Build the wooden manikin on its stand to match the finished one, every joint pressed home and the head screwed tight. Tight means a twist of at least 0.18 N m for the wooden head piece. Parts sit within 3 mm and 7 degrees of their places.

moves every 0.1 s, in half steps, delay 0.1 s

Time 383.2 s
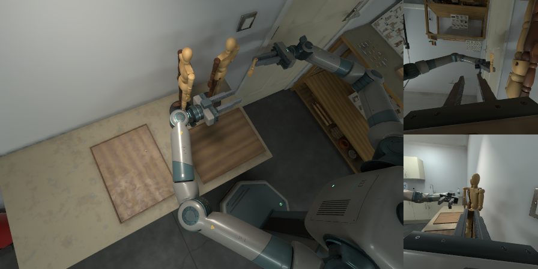C568 R582675405406502466466511593018e722676391 L561676358588498547454521586039e519684243

R406550512514500504500 L432488378
R414530498510502502500 L431486375
R425514488 L434484374
R442504484 L437480373
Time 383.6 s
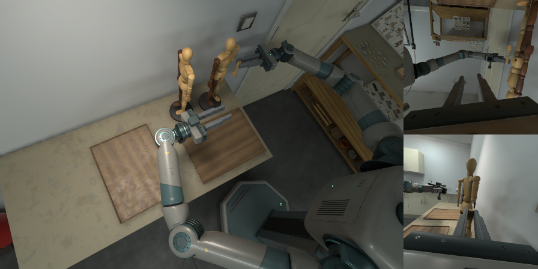C568 R566685409406501465465502594018e705684392 L549675338588498547455521587039e513683225

R457500484 L442480375
R472498488 L448480378
R483498493 L453482386498500499500
L464482406
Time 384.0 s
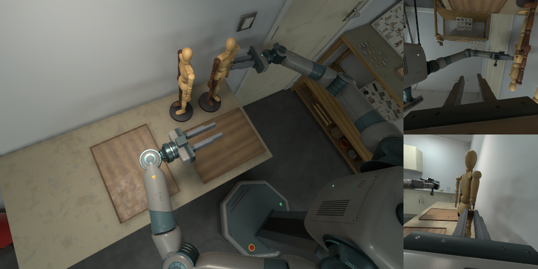C568 R558686406406502466466501594018e698686392 L539672317588498547455521586039e510681206

R497498497 L474486433
L488492462
hold
L501498494
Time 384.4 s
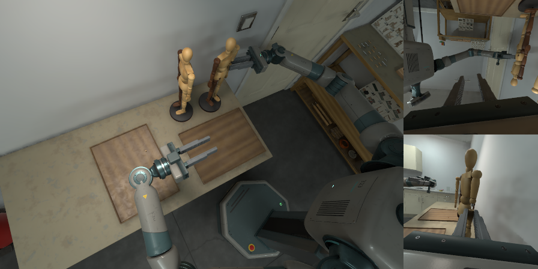C568 R556686406406502466466501594018e697686392 L534670304588498547454522586039e510679195

hold
hold
hold
hold
R503498499
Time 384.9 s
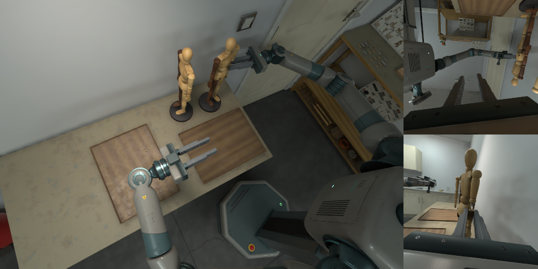C568 R556686406406502466466501594018e697686392 L533670304588498547455522586039e510679195

R504498500 L502498501
hold
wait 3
R501494498499500502500
R501492498
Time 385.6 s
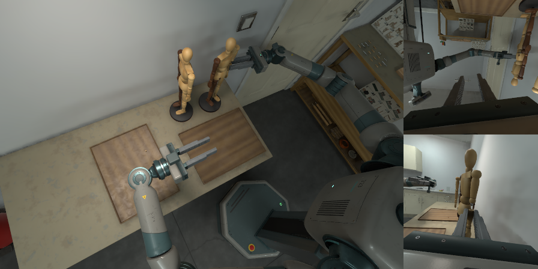C568 R557686406406502466466501594018e698686392 L533670304588498547455522586039e510679195

R501488498
R503486499501500503500
R503486499
R503488497
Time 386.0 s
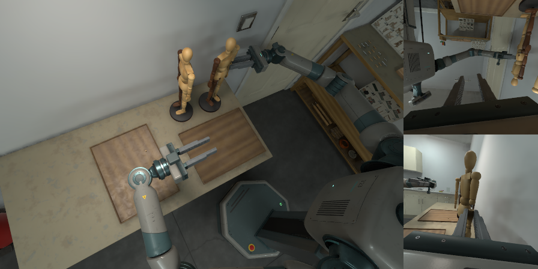C568 R557685406406501466466501594018e697686392 L533670304588498547455522586039e510679195

R502488496499500502500
R501488498
R501488498
R501488498
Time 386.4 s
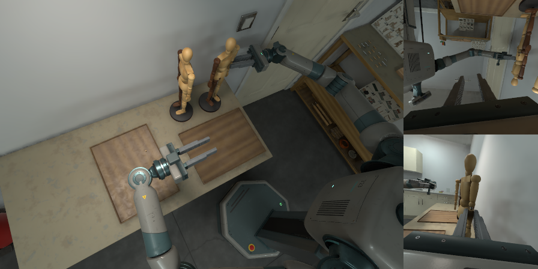C568 R557683406406500466466501594018e698685392 L533670304588498547455522586039e510679195

R501488498
R503488499
R503488499
R501488498
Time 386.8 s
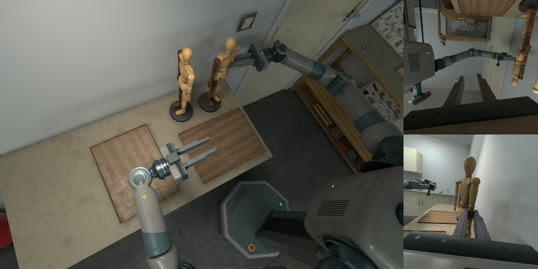C568 R557682406406500466466501594018e698685392 L533670304588498547455522586039e510679195

R501490498
R501488498
hold
R501492498
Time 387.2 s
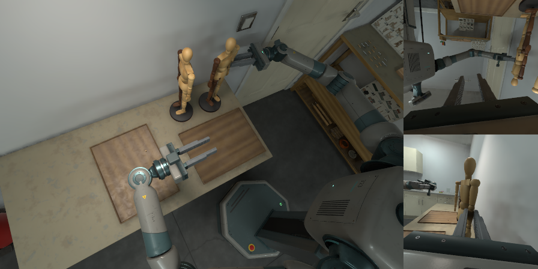C568 R557681406406500466466501594018e698684393 L533670304588498547455522586039e510679195

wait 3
R501494498
hold
hold
R501494498499500502509
hold
R502496496499500502509
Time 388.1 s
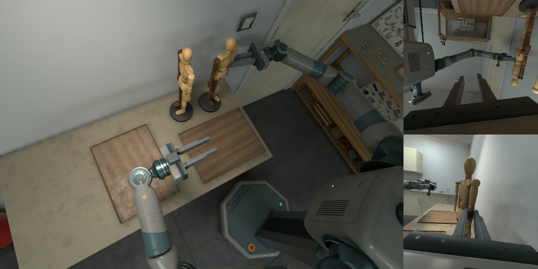C568 R557681406406500466466501594018e698684393 L533670304588498547455522586039e510679195

R503498497500500500509
R503500497
hold
R503502497
R501502498
hold
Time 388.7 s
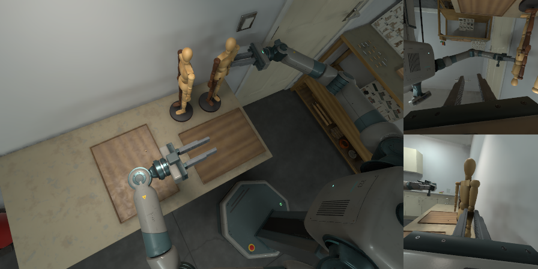C568 R557680406406500466466501594019e698684393 L533670304588498547455522586039e510679195

hold
R502502496
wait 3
R505500498500500500514
R509500499
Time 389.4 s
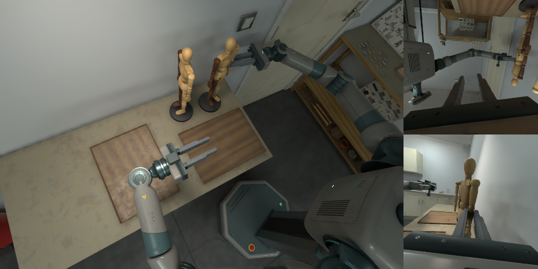C568 R557681406406500466466501594019e698684393 L533670304588498547455522586039e510679195

R522498505
R538496512
R565496521
R586498528
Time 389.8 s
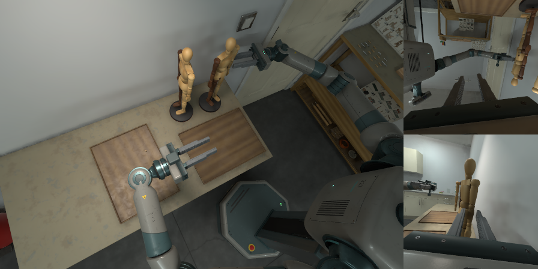C568 R559681407406500466466501594033e700684392 L533670304588498547455522586039e510679195

R601498532
R604498531
R587496526
R564496518
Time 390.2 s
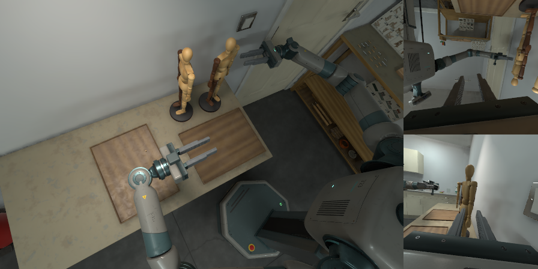C568 R575681413406500466466501594033e712683391 L533670304588498547455522586039e510679195

R537498509
hold
hold
hold
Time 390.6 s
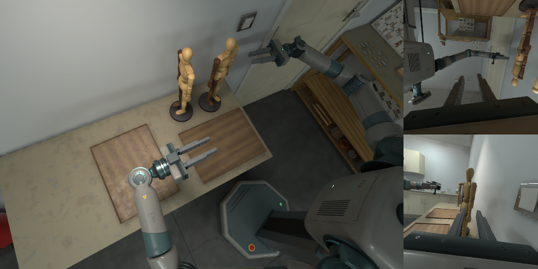C568 R583681416406500466466501594033e717682391 L533670304588498547455522586039e510679195

hold
hold
hold
hold
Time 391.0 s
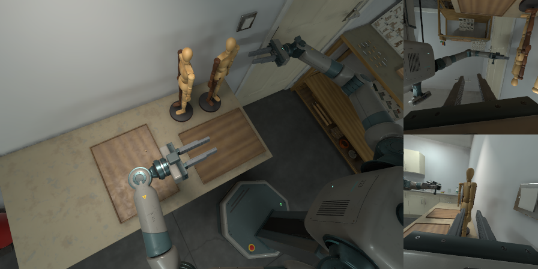C568 R583681416406500466466501594033e717682391 L533670304588498547455522586039e510679195

hold
hold
hold
hold
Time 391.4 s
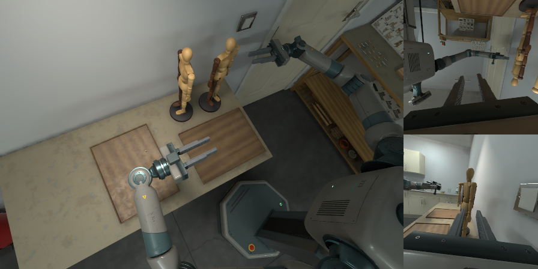C568 R583681416406500466466501594033e717682391 L533670304588498547455522586039e510679195

done
